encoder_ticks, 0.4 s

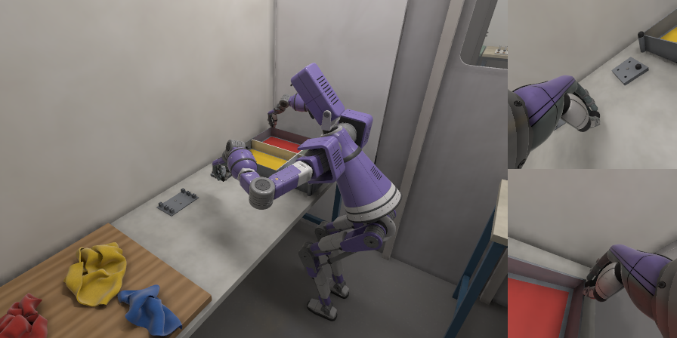R joints 126 53 -97 62 74 -54 33, 689 -421 885, 0 0 -100, 96 -29 0, 15, tips 16 30 125, 21 60 126, 4 60 126, -13 53 122. L joints 101 80 -58 119 70 -71 38, 503 323 931, -1 0 -100, -100 4 1, 11, tips 15 -33 124, 20 -60 125, 4 -59 126, -13 -54 122. Torso joints 322. Base. Camera -372 1278 1760, 50 -69 -52, -82 -58 -2
3487,2648,943,2758,2895,1432,2426,15,16,30,125,21,60,126,4,60,126,-13,53,122,3199,2959,1391,3408,2846,1237,2477,11,15,-33,124,20,-60,125,4,-59,126,-13,-54,122,322,0,0,2048

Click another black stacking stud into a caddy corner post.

3488,2648,944,2757,2896,1431,2423,34,15,20,124,21,72,125,4,70,125,-13,71,122,3199,2959,1391,3408,2846,1237,2477,0,17,-51,118,20,-47,120,4,-52,122,-13,-54,122,322,0,0,2048
